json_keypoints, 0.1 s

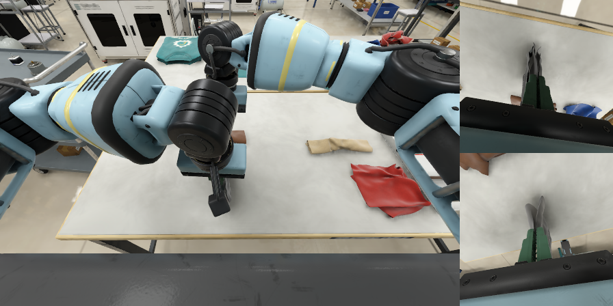R 506 18 1012, -16 1 -99, -5 -100 0, 4. L 361 28 1010, 18 -1 -98, 5 100 0, 2. Base. Head 0 52. Camera 161 0 1360, 62 0 -79, 0 -100 0
{"right": {"points": [525.5, 17.3, 1130.2, 507.1, 30.4, 1011.7, 505.9, 6.5, 1011.7]}, "left": {"points": [339.6, 29.0, 1128.2, 361.4, 39.0, 1010.1, 360.1, 16.6, 1010.1]}, "base": [0.0, 0.0, 0.000], "head": [0.000, 0.908]}

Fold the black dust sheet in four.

{"right": {"points": [526.1, 16.2, 1137.1, 507.6, 27.2, 1018.7, 506.5, 7.2, 1018.7]}, "left": {"points": [339.9, 28.9, 1137.4, 361.5, 37.9, 1019.2, 360.4, 17.9, 1019.2]}, "base": [0.1, -0.1, 0.000], "head": [-0.001, 0.907]}
